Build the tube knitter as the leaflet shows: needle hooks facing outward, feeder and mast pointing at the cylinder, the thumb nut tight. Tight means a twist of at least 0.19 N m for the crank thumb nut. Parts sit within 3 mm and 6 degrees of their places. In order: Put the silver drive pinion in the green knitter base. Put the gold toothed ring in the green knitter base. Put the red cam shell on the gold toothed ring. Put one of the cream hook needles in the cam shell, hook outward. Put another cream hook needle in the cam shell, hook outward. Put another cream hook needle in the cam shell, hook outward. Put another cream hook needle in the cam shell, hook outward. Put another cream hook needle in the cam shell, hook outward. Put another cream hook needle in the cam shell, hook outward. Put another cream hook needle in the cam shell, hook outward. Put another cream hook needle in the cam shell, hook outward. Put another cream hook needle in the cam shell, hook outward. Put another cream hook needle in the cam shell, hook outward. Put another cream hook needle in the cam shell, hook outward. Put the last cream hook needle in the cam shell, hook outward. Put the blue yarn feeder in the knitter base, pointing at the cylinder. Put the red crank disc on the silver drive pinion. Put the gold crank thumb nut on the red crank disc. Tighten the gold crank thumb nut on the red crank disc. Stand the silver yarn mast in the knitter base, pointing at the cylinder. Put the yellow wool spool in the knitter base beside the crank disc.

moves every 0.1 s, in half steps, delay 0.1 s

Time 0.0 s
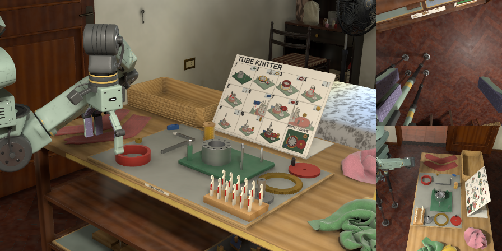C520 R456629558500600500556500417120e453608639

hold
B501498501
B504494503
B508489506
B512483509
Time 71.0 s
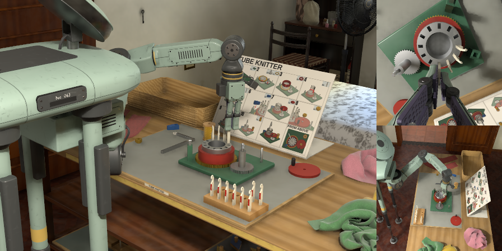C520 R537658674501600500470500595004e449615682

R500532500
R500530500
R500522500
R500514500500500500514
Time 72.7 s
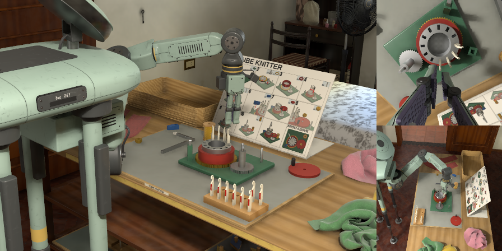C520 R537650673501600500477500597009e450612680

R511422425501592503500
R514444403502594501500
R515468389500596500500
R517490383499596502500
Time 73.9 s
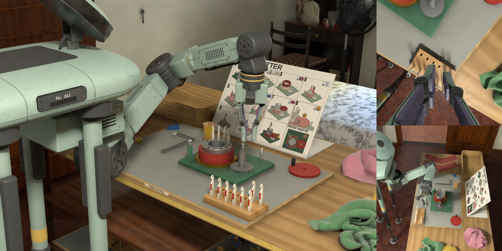C520 R546644611500600500597501477013e488617671

R508588446498566499500e532532494
R503578467498536499500
R501550485498516499500
R501518496
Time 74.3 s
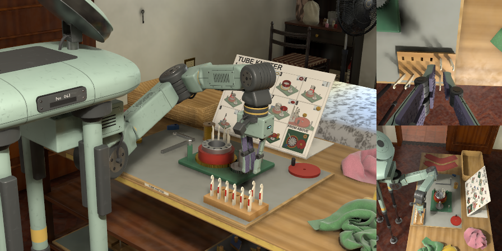C520 R547662598500600500575500434013e497625669

hold
hold
R499506502
R499516502
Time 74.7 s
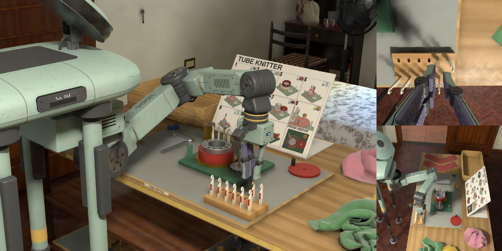C520 R547664598500600500574500432013e497626669

R500532500
R500544500
R502544501
R500534500
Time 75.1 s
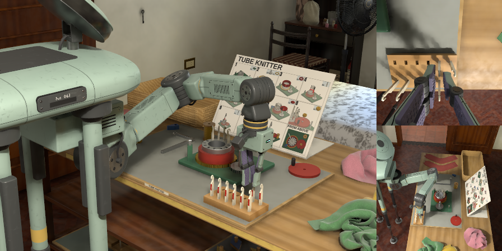C520 R547671598500600500574500432013e497629670

R500520500
hold
hold
R500498500500500500487
hold
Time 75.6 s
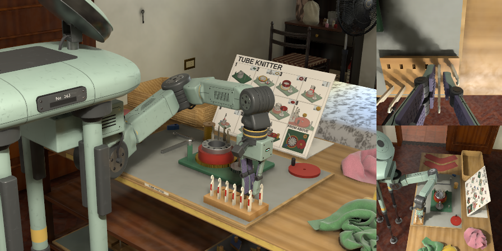C520 R547675598500600500574500433013e497631671

R500500500
hold
hold
hold
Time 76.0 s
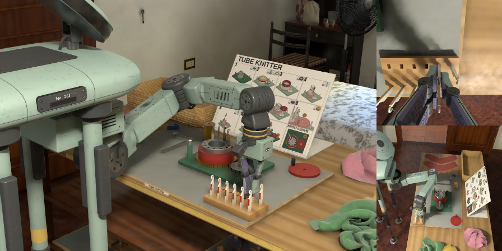C520 R547675598500600500574500433005e497631671

hold
hold
R500472500
R499438502500496500500
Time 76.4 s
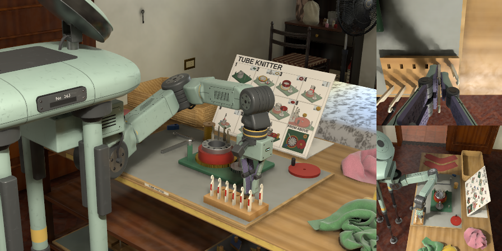C520 R547675598500600500574500433004e497631671

R499406508500476500500
R497394520500450500500
R493394546500426500500
R489404575500410500500
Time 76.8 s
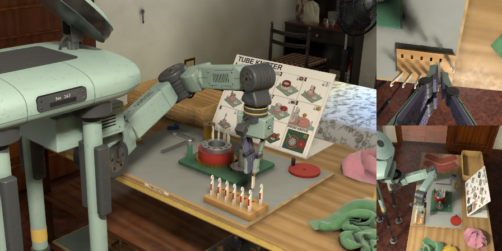C520 R547658600500600500585500447004e494621669

R485432600499406502500
R484458615499404502500
R483482625501404503500
R481496629502404501500
